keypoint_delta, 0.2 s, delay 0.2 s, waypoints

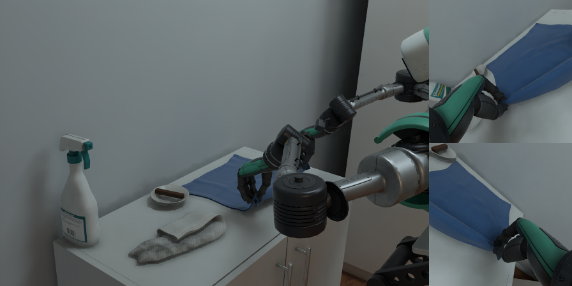R 279 641 1417, -1 100 0, -80 0 59, 1, tips 16 36 125, 22 52 126, 6 52 126, -12 47 122, -28 49 110. L 123 642 1202, 0 100 1, 80 1 -60, 0, tips 16 -37 125, 22 -52 126, 8 -50 125, -13 -47 122, -28 -49 109. Camera 693, 1 38 93, 100 -2 0

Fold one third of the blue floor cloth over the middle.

R452498535497500503504500497t505543476i497477489m499488493r500500500l500501500 L451498534500500500500500500t505458476i497524487m497511493r500500500l500499500
